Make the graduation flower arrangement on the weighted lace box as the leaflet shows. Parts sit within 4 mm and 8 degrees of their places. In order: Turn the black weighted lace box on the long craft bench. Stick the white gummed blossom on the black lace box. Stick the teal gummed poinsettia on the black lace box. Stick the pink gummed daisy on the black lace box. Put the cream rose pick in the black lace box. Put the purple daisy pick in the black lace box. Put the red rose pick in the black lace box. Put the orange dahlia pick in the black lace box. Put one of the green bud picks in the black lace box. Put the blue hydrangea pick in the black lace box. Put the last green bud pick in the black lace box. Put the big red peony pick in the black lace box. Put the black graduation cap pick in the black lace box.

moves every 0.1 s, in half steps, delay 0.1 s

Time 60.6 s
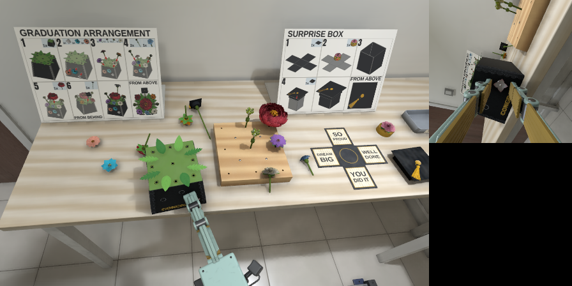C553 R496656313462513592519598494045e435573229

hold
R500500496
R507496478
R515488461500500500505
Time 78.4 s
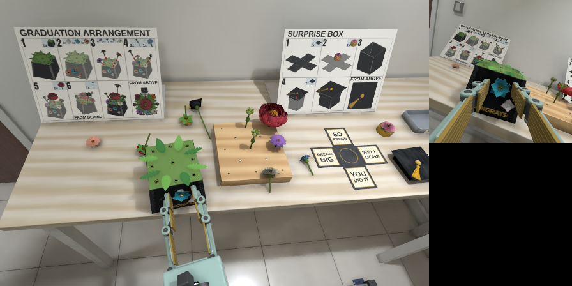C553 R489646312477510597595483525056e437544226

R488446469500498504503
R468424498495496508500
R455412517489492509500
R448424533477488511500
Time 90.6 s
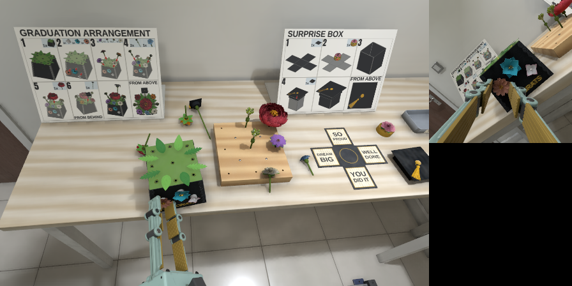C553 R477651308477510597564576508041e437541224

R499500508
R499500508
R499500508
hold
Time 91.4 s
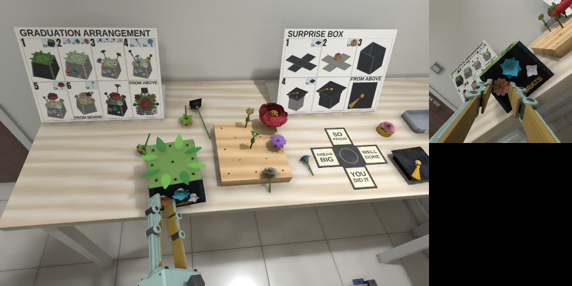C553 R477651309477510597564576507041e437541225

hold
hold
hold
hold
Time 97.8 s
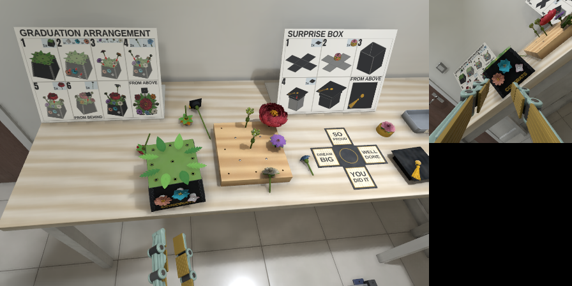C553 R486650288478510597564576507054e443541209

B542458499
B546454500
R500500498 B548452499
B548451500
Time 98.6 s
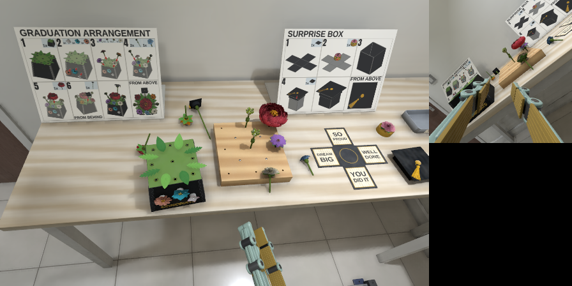C553 R537650293477510597564576507054e493542214

B525475500
B517483500
B508492500
hold
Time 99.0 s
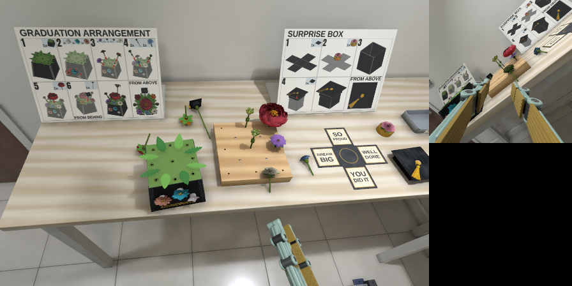C553 R552650294477510597564576507054e509542216

hold
hold
hold
hold
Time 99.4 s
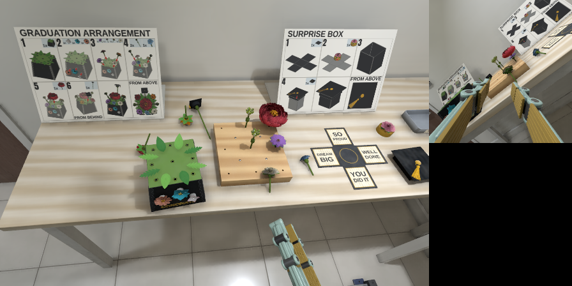C553 R553650294477510597564576507054e509542216

R500496502499496492500
R500492504497494484505
R499488508494490474500
R499486510492486467503
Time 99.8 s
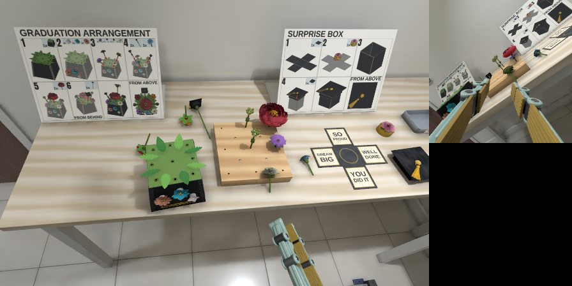C553 R553649295476512596568573508054e509540217

R501484512492482463500
R501484512492482463500
R499484512494482464500
R497484514494482464500
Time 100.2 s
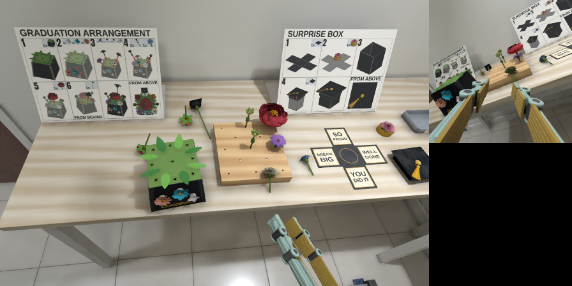C553 R553646297470523593583554513057e509532221

R499486516494480464500
R501488516494480466504
R503488514494478466500
R503488514494478466505
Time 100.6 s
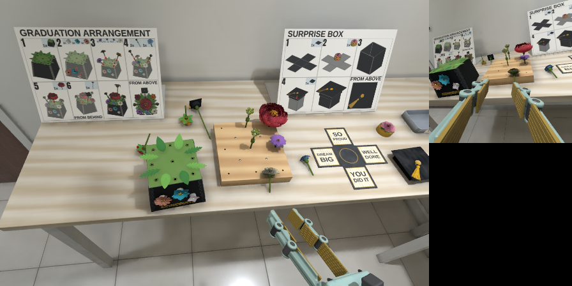C553 R553643300466534588592532524057e508523226

R501486516494478466500
R501486516496478466500
R499486516496476468500
R499488518496476468503
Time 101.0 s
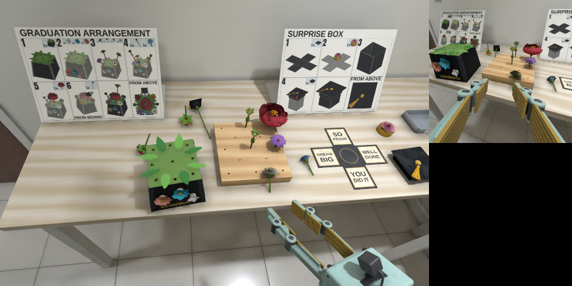C553 R553641303462545581592510537062e506515232

R497490520496474468500
R499490520496474468500
R499490520496474470500
R499490522498474470500
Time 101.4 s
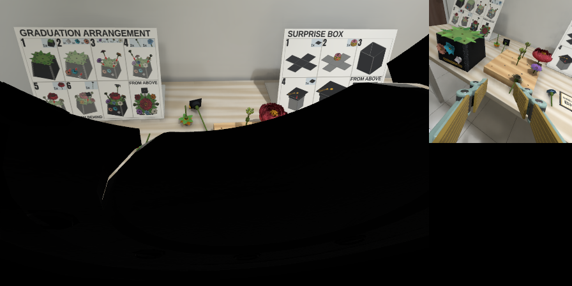C553 R553639307460555573584490553065e504508238

R499490522498472470500
R499490522498472470503
R499492522498472470500
R501492518498470472505
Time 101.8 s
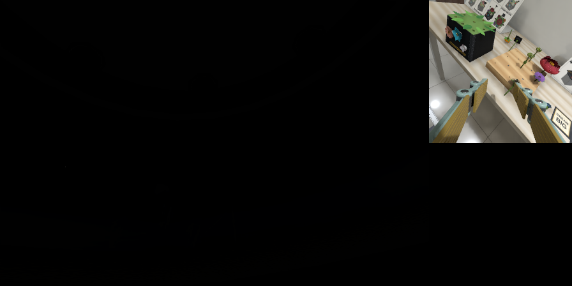C553 R553637311460565565568474568065e501501246

R499490520498470472500
R499492520498470472500
R499492520498470474500
R501492520498470474500
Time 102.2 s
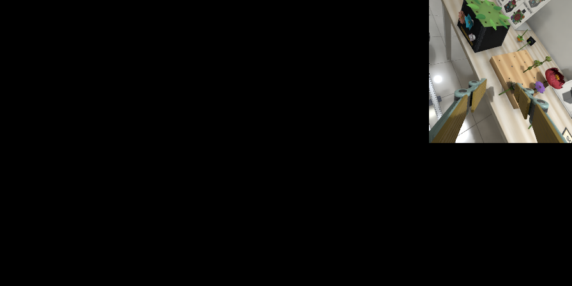C553 R552635315461573556545462581070e498495252

R499492522498468474500
R499492522498468474503
R501494522498468476500
R503496520500468476504
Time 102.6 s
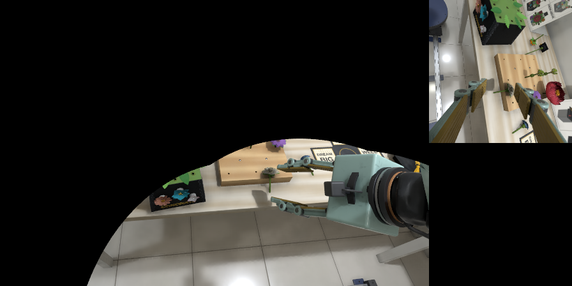C553 R552633319463580547519457588070e495490260

R501496520499466478500
R501496518497466478500
R501496520497466478500
R499496520499466478503
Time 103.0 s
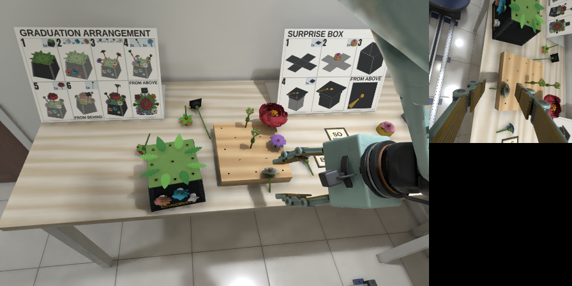C553 R553633323466586538490456589074e492486266

R501498518499466478500
R501500518497466478500
R501500518497464480500
R501500520497464480500
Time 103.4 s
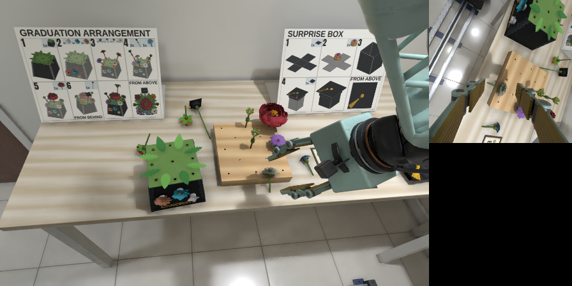C553 R553632327472591531462460583077e488483272

R501502520497464482500
R499500520497464482500
R501502518497464482500
R501502518497464482500
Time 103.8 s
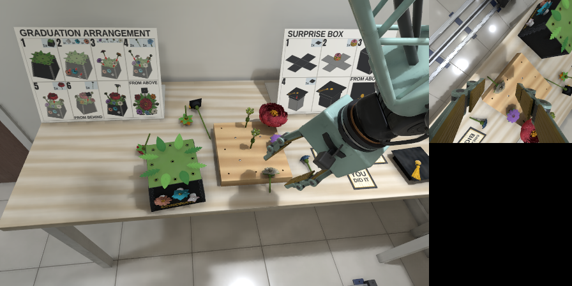C553 R553633331477595523437467570077e485481278

R501504516497464484500
R499504516497464484500
R499504514497462484500
R499504514495462484500
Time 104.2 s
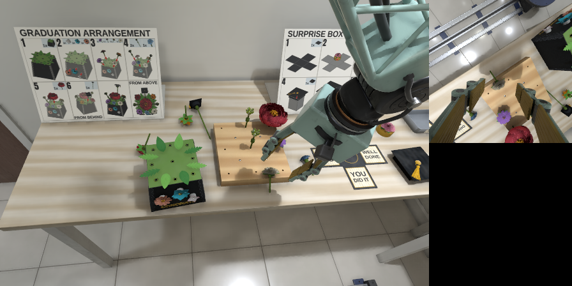C553 R553633335483597516417477551077e482479284

R501506516495462486500
R501506514495462486500
R501506512495462488500
R499508512495462488500
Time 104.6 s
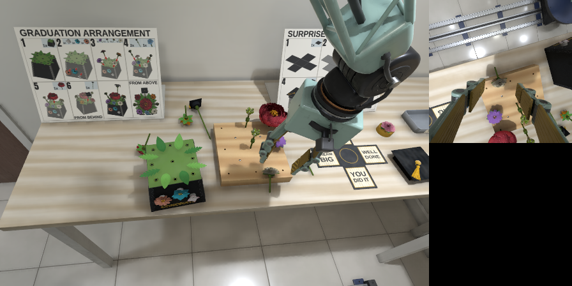C553 R553634337489599510404487526077e479477289

R501508512497464488500
R501508508497468490500
R501506508497474492500
R500508506496482494500
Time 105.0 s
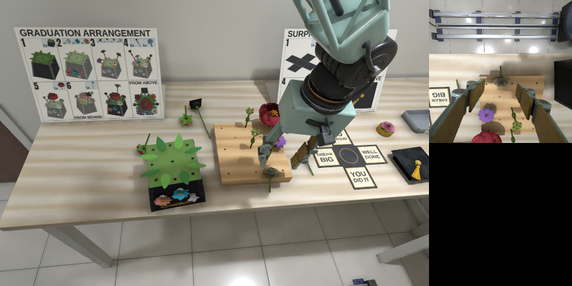C553 R554636339495600505400495501077e476477293

hold
hold
hold
R500500500500500500500
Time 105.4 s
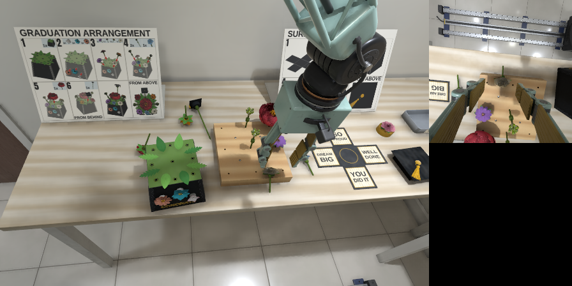C553 R554637340497600503400497493077e475477295

R500504500
R496522496504498496500
R494544494506496494500
R494552496506496494500
R496550500504496498500
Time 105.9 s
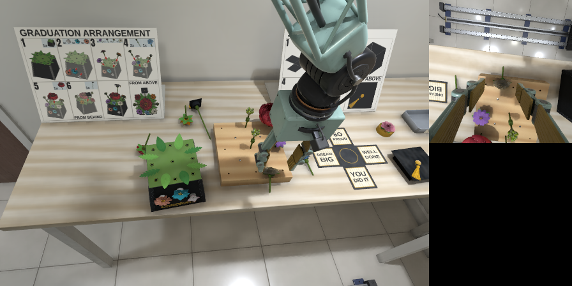C553 R553643339499600506400500491077e476477294

R496542502
R498536502
R500522502502500498500
R500508502
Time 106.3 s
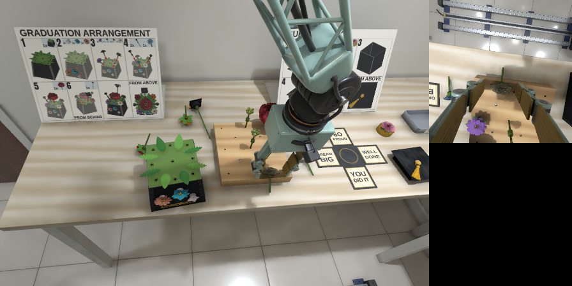C553 R552651340499600507401500490077e478482295

hold
R498500500500500500461
hold
hold
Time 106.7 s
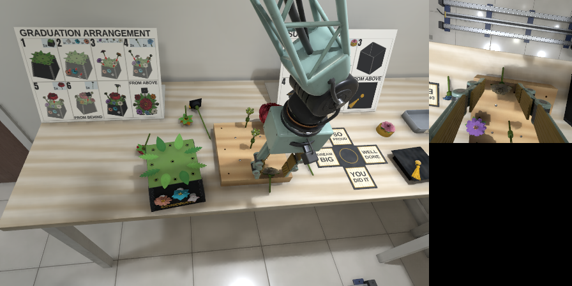C553 R552651340500600507401501490071e478483295

hold
hold
hold
R500498500
R500484500
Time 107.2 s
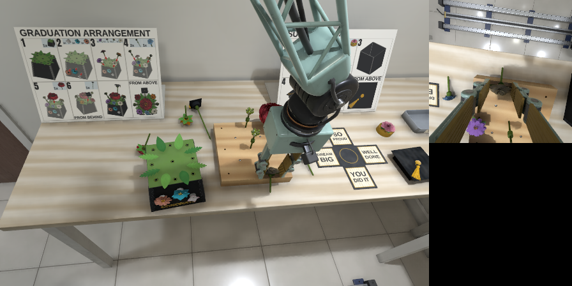C553 R552651340500600507401501490052e478483295

R502468500
R502456500
R502456500
R500464502
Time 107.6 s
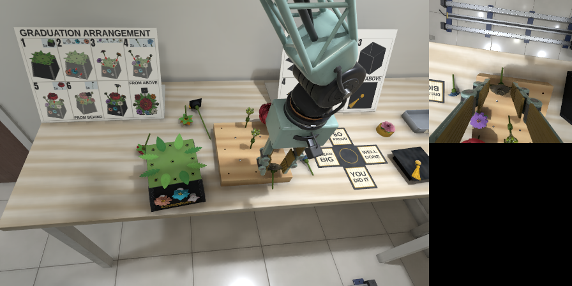C553 R552645340501600508401501490052e477479294

R500472502
R500484502
hold
hold
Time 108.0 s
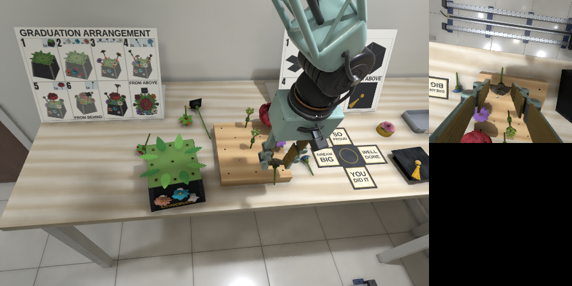C553 R552640340500600507401501490052e475475293

hold
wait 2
R498500498
hold
hold
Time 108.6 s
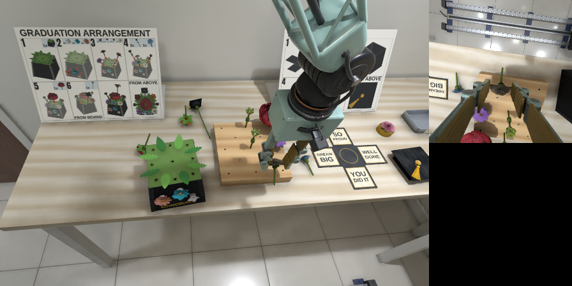C553 R552640340500600507401501490052e475475293

hold
R486480493
R473460484500500504500
R458442475505496512500
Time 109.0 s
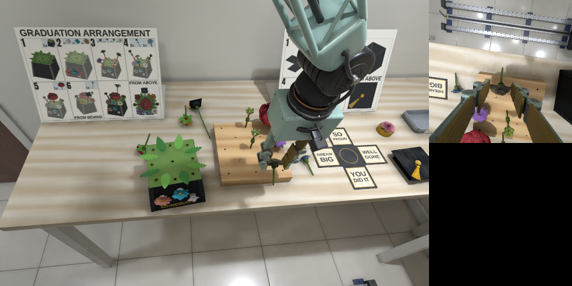C553 R551638339500600507401501490052e474474293

R450444469513490523500
R448452469520488531500
R452460473524488536500
R457472479528488536500
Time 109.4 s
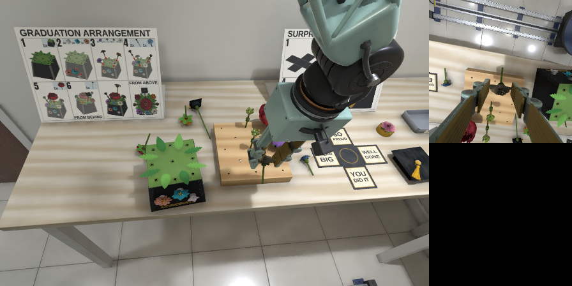C553 R540627333487598516402490483052e472464285

R457478479530488534500
R459478477534490530500
R461482477536492528500
R463486480538494527500
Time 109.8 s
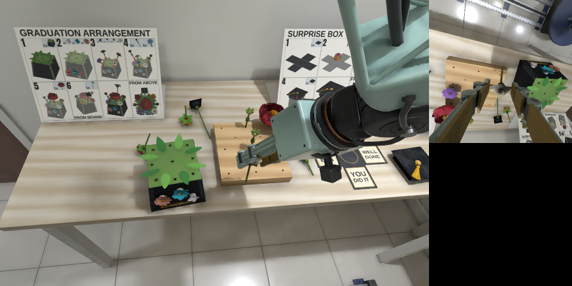C553 R532622329467589532407476473052e478465274

R465490482538496525500
R463490482539498523500
R463490480541498521500
R465492480541500521500
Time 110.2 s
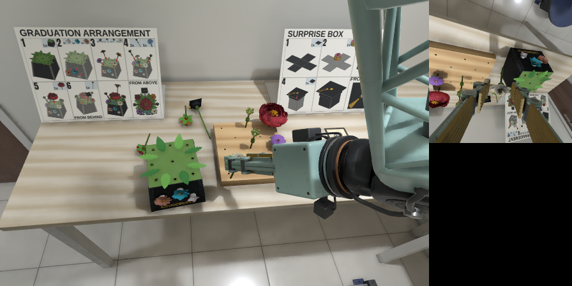C553 R524620325455573552412471463052e484470263

R465494484541502521500
R465494486541506519500
R465498484541508517500
R459502481537508516500
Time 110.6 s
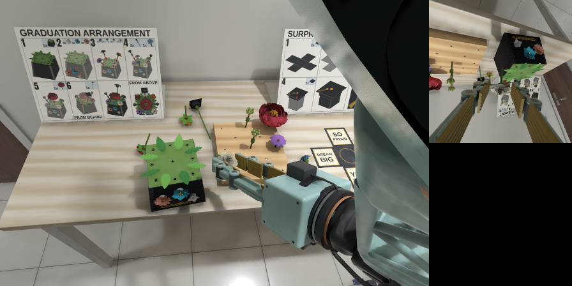C553 R516618322449551569414472458052e491478252

R455506479533508518500
R457512483521506515500
R465516486509502513500
R478512495501498508500
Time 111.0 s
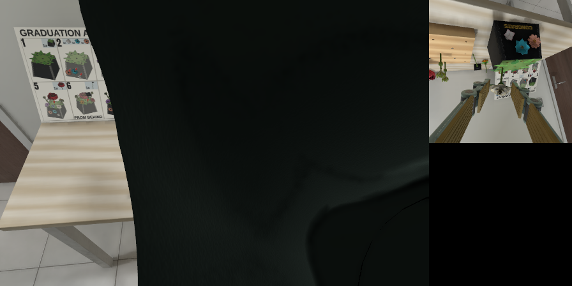C553 R508619319450532581414472458052e496487244

hold
hold
hold
R496506504
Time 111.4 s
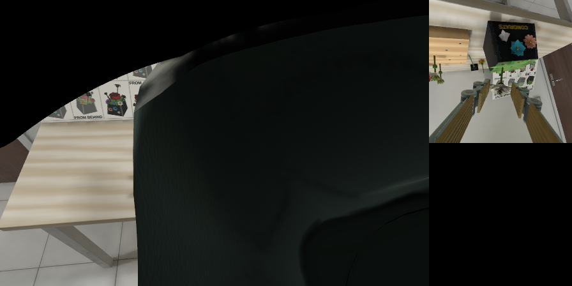C553 R506620318448531580415469457052e497489244

R491512507
R489516509
R490516507
R488518507
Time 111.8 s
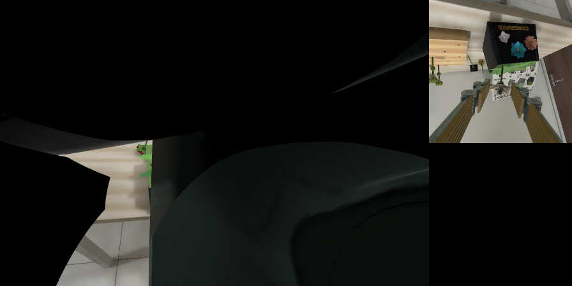C553 R504623320448531580415469457052e497490245

R486520507
R488524507
R488526507
R488526507
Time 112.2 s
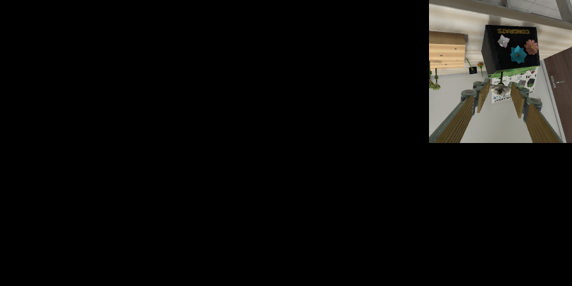C553 R502627321448531580415469457052e498493246

R488524507
R492514503
hold
hold
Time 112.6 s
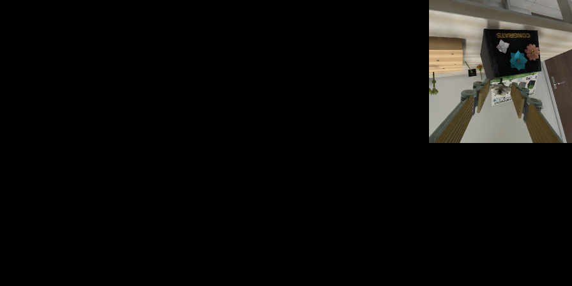C553 R500631322449530580415469457052e499496247

R500502502498498500515
R498502502500500500514
R498500500500500500500
R500498498
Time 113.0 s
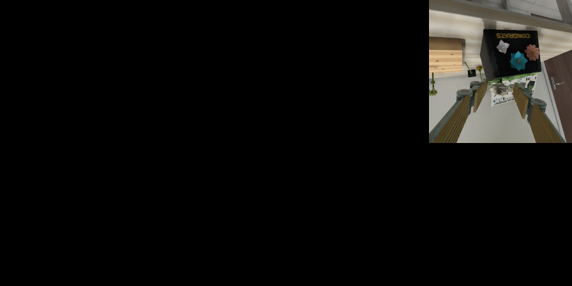C553 R500631322448530580415469457067e499496248

R504498496
R513494483
R526488466
R545480461496496496500
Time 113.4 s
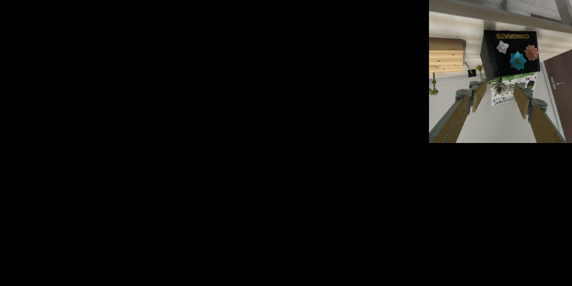C553 R501630320448531580415469457067e499496247

R560478474493492490504
R578478505487488481500
R594482532484484475506
R603488555482484473500
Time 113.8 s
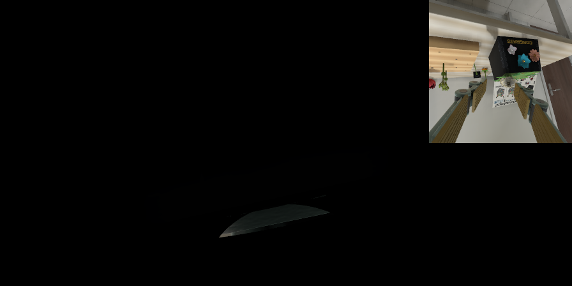C553 R515626316447540575415474453072e498492244

R606492565484486471500
R604498567486490471500
R600504569488492471504
R594512572490494473500
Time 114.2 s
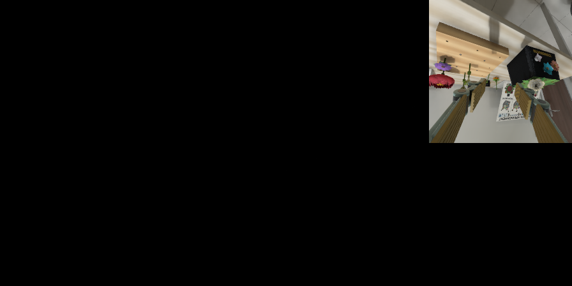C553 R536625328447558562418483446075e497494256

R589516578490494471500
R587522586490496471500
R586526590490498471500
R580534587490500473500
